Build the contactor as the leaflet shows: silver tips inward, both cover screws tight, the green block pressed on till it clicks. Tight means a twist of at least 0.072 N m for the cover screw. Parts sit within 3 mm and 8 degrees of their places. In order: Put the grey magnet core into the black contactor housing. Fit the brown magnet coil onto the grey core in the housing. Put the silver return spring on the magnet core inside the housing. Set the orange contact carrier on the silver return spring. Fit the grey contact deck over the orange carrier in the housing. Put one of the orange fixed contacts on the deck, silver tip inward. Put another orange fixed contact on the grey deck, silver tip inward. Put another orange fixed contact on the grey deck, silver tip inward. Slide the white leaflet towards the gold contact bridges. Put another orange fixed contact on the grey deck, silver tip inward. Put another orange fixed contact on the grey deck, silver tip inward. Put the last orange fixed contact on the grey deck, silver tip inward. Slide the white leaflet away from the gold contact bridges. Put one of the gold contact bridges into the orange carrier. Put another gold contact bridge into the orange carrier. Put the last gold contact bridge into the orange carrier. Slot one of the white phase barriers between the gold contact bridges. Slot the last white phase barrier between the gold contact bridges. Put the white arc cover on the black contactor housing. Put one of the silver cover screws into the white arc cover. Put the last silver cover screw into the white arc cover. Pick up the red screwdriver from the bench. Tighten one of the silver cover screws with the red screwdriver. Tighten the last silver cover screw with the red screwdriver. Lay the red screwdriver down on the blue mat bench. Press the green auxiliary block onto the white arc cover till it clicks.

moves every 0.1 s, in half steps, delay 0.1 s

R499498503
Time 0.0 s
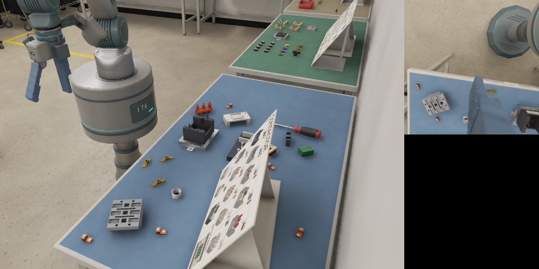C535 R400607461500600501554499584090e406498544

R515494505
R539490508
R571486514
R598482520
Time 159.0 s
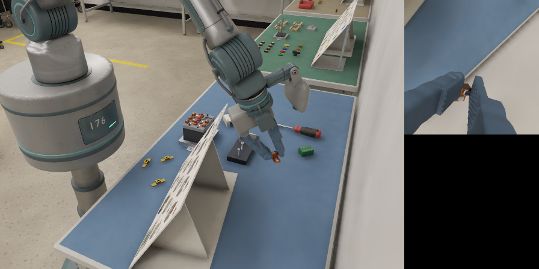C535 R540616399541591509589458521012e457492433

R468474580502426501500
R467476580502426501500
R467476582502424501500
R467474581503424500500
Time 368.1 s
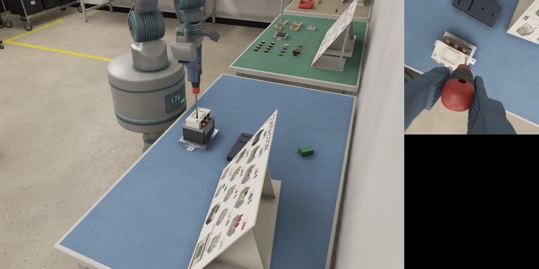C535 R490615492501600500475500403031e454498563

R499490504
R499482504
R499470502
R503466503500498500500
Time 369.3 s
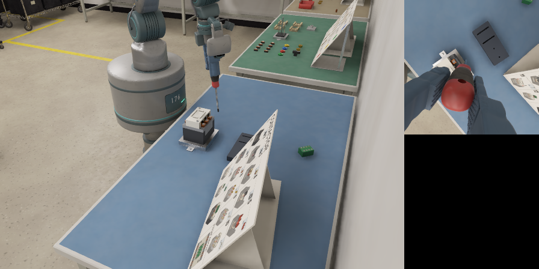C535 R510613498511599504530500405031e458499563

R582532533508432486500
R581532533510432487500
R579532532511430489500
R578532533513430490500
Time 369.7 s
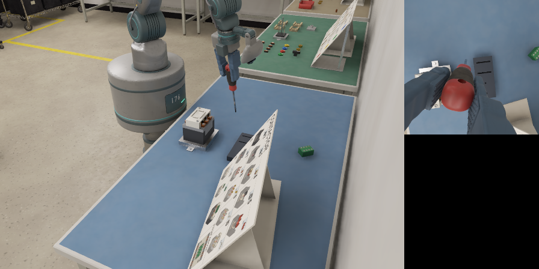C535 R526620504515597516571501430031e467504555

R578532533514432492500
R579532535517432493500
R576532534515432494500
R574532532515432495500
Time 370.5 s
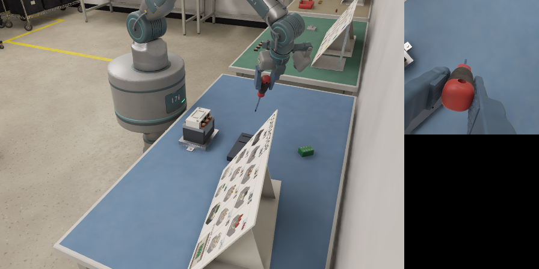C535 R558634516490590542598501521031e500528540

R570532530513432506500
R569532526512432508500
R568532524511436509500
R562532523511440509500
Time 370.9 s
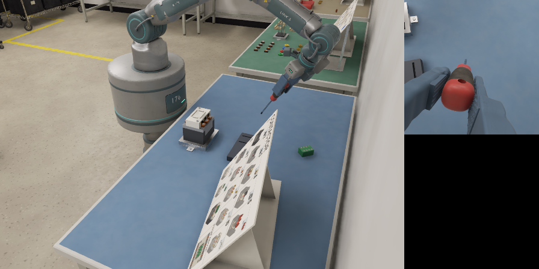C535 R573640521466585540577500564031e519550541

R551544512501456501500
R542560495491478489500
R539564479485494477500
R543562471481500467500
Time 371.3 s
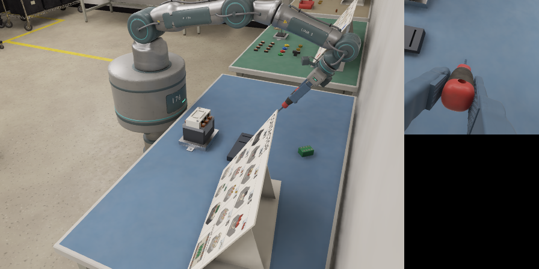C535 R585650523454584528553500585031e531573545

R546570469478502462500
R545570470479502461500
R538570474481502469500
R533574477485502476500
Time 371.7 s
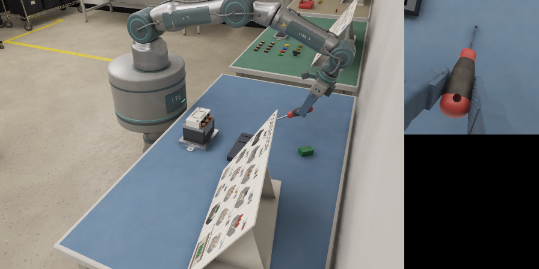C535 R594663518472594518552500585032e531572545

R524570483490502483500
R515562486493502485500
R508546490495502489500
R503536493494502490500
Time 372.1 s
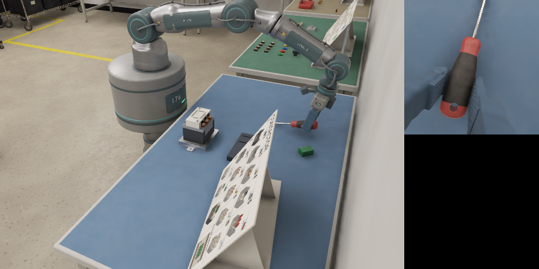C535 R599675515480597512552500585032e532577545

R501522497
hold
hold
hold
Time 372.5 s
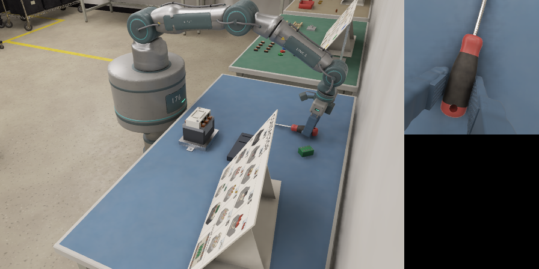C535 R600682514483598510552500585031e532579545

R496496500500500500500
hold
hold
hold
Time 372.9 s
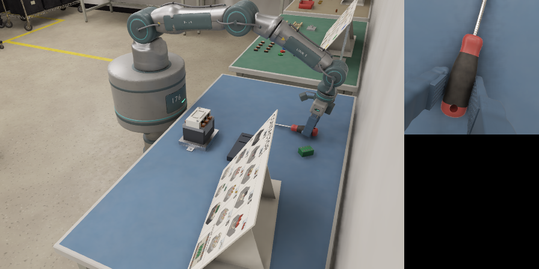C535 R600682514483598510552500585031e532579545

R497496499
hold
hold
hold
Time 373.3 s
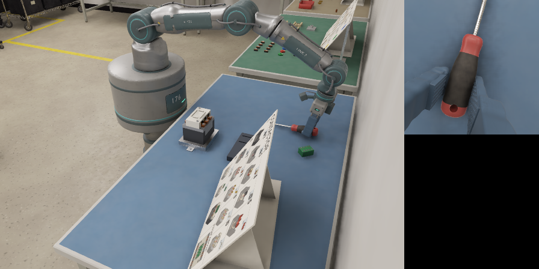C535 R600682514483598510552500585031e532579545

R496496500500500500514
R496496500500500500511
hold
R497498502
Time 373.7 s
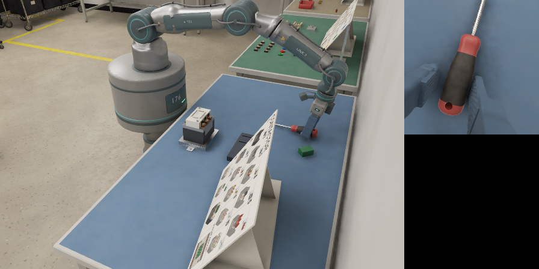C535 R600681514483598510552500585045e532579545

hold
hold
hold
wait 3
R497476499500502496500
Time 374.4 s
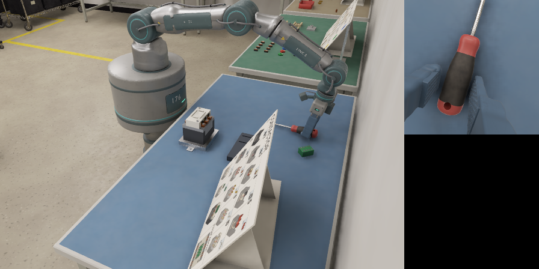C535 R600682514483598510552500585042e532579545

R497452495499500494500
R492430484497490495500
R485434472497478495500
R475460450495460491500
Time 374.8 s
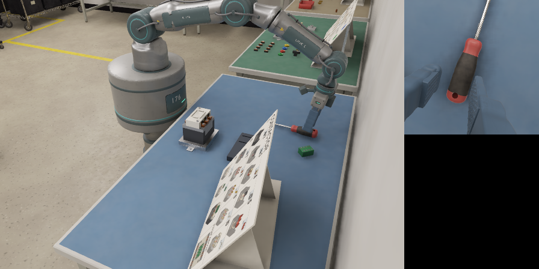C535 R600674512486599509550500586042e530571545

R466490432496444488500
R460508421496436486500
R461512420497434484500
R462510424499436484500
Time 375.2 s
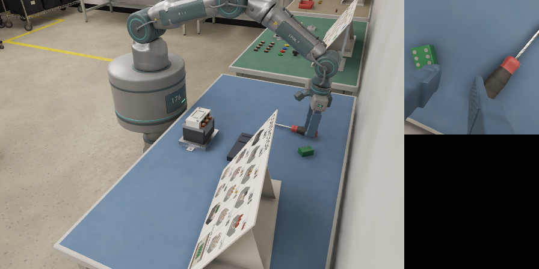C535 R593671498493600502512499599042e525563541

R466510430499442486500
R475516451499458490500
R484520471499474494500
R492514490500488498500
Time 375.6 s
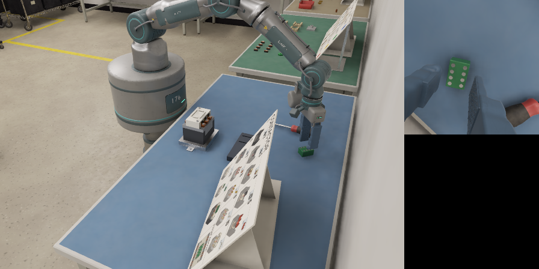C535 R587674486502600501476499597042e520560533

hold
hold
hold
hold
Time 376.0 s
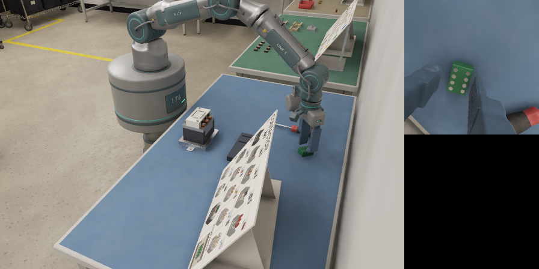C535 R587676485502600502473499596042e519562532

R500498500498500501500
R502502501497500503500
R502506501497500503500
R499510502
R499510502
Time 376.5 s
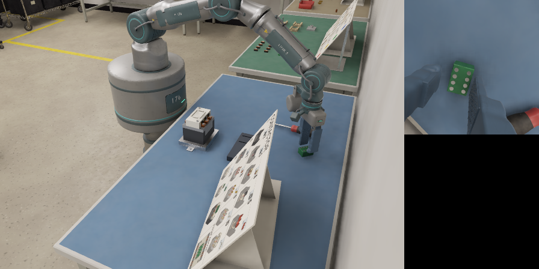C535 R587677484500600500473500596042e520563532

R498510501
R498510501
R498512501
R499512502
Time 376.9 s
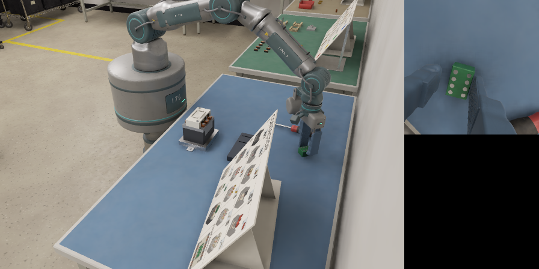C535 R587679484500600500473500596042e521565532

R499510502
hold
hold
R498498501500500500460
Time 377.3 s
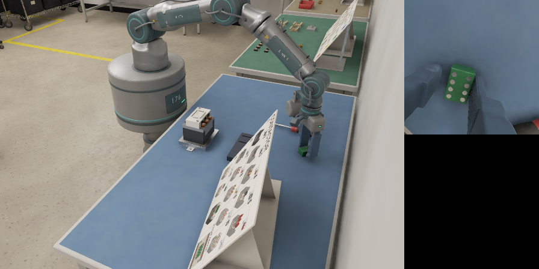C535 R587682484500600500473500596042e521566532

R498498501500500500460
R498498501500500500460
R498496501500500500461
hold
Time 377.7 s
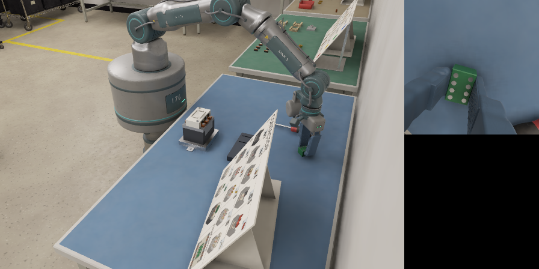C535 R587682484500600500473500596029e521567532

hold
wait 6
R486482504500508500500
R471466508500518500500
R443456512500538500500
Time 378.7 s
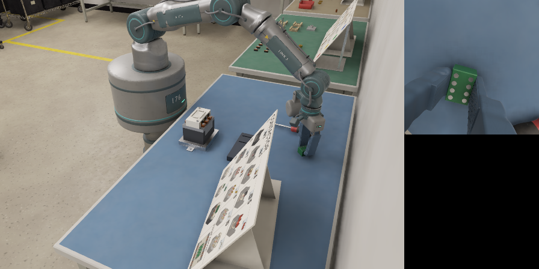C535 R587682484500600500473500596029e521565532

R420460519500556500500
R406464521502566500500
R403462524502568500500
R402462523502570500500
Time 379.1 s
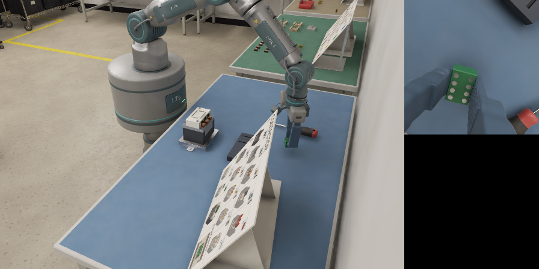C535 R573673488500600500509500600029e513549533

R401462524502570502500
R401462525503570501500
R402462523503570501500
R403462524501570502500
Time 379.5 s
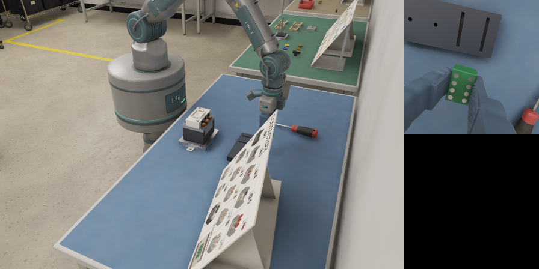C535 R555667492501600500550499586029e502533536

R402464524501570502500
R401464524501570501500
R401462524500570500500
R403462522500570500500
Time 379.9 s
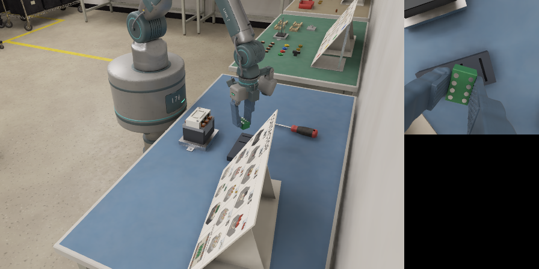C535 R536660497501600501586499552029e490521540

R402462523502570501500
R402464522502570500500
R403464522500568500500
R408468522500566500500
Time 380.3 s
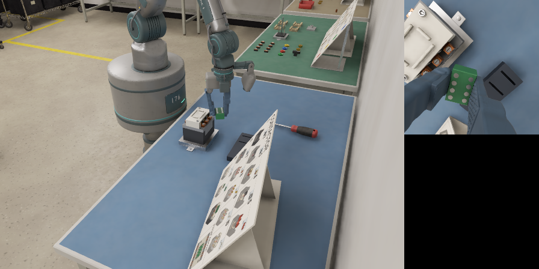C535 R516653501502600501600498504029e476511545

R418478522500560502500
R444502515501540502500
R471522507501520502500
R490522502
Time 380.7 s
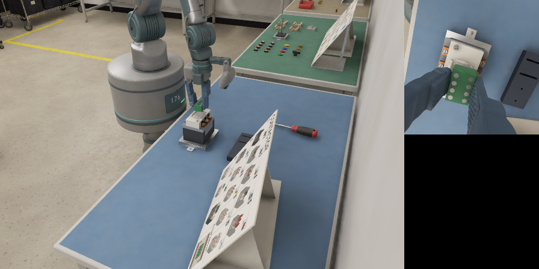C535 R497648506502600499591498459029e466505550

hold
hold
hold
R499498503
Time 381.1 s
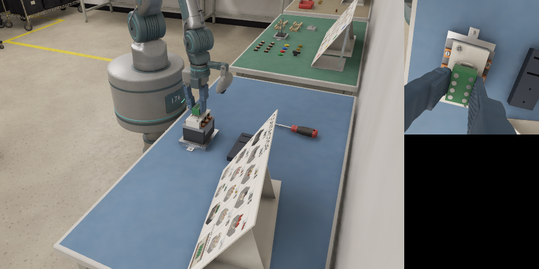C535 R496651506501600500590499456029e467506548

hold
R501500502
hold
hold
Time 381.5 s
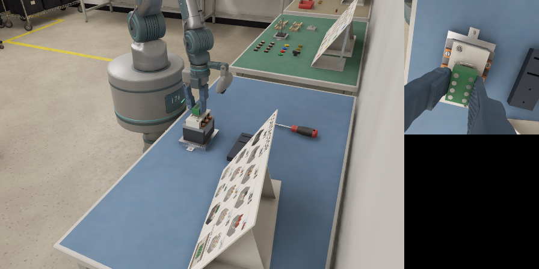C535 R496652505501600500590499456029e468506548

hold
R499500503
R498504501
R497506499498500501500
R498506501
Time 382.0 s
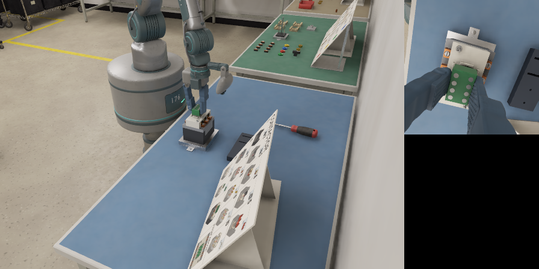C535 R496653505501600500590499456029e468507547

R499506503
R499506503
R499506503
hold
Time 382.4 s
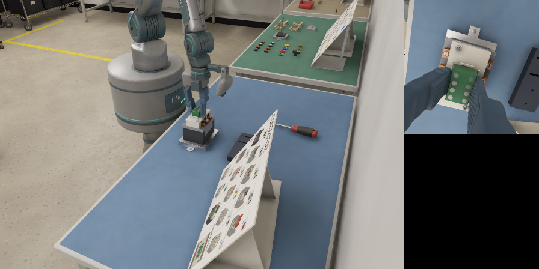C535 R496654505501600499590499456029e469508546

R499496503
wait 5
R498496501
hold
R498494501
hold
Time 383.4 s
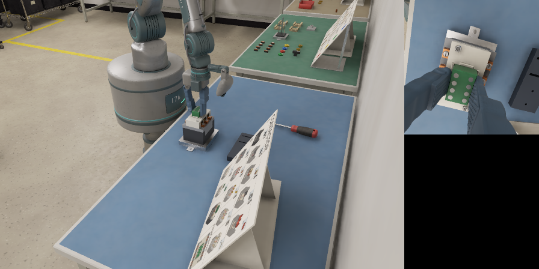C535 R496654505501600500590499456029e469508546

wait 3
R498496501499500498514
R500496500500500500507
hold
hold
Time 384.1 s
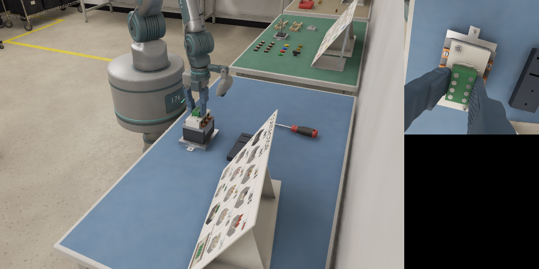C535 R496654505501600500590499457035e469508546

R497498504497502499500
hold
R498498505500500500500
hold
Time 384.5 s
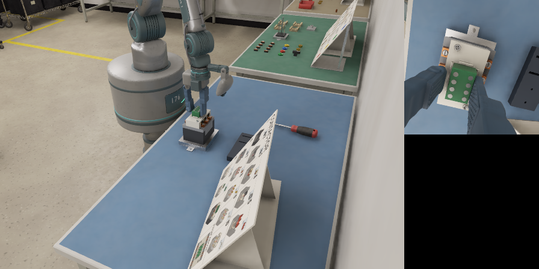C535 R496654505501600499590498456036e469507546

hold
R499496503
R499492503
R499484503
R499476503
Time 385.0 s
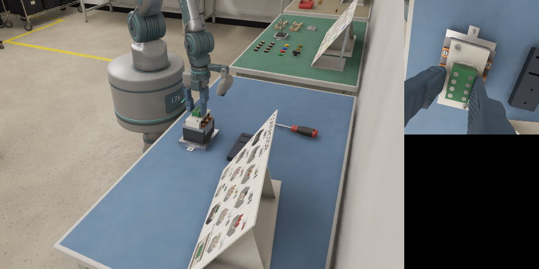C535 R496654505501600499590499456036e469507546

R499466503
R498458505500500500525
R487444520
R475434536
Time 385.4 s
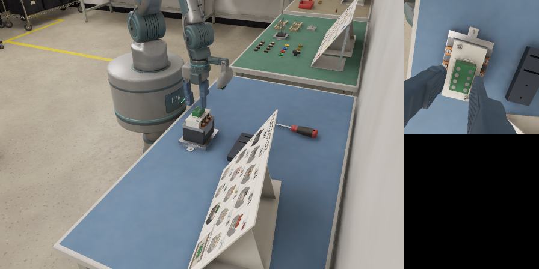C535 R496646505501600499590499456039e466505551

R464422549
R463418552
R468432544
R477452531
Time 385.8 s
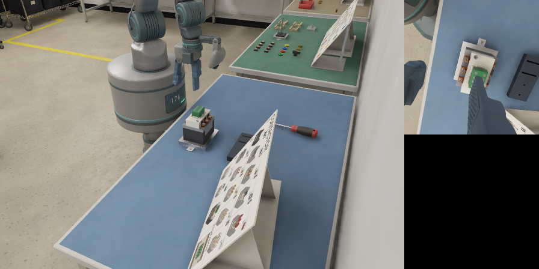C535 R490633513502600499590498456061e455498567

R490476516
R496490506
hold
hold
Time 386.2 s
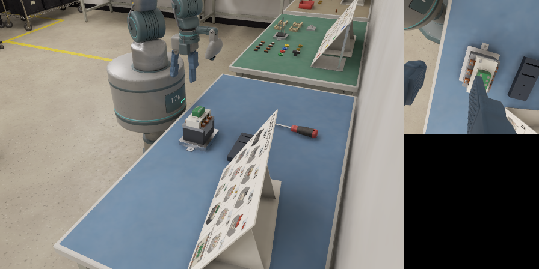C535 R488627517501600499590499456061e450496574

hold
hold
hold
hold
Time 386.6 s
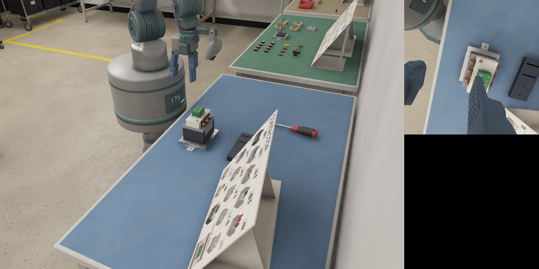C535 R488627517501600499590499456061e450496574

hold
hold
hold
hold
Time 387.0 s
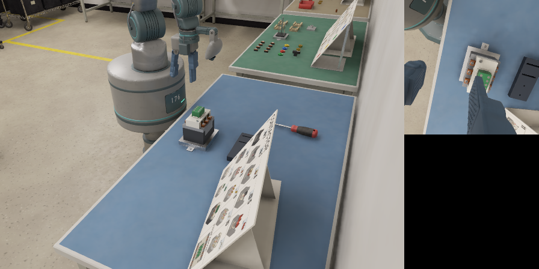C535 R488627517501600499590499456061e450496574

done
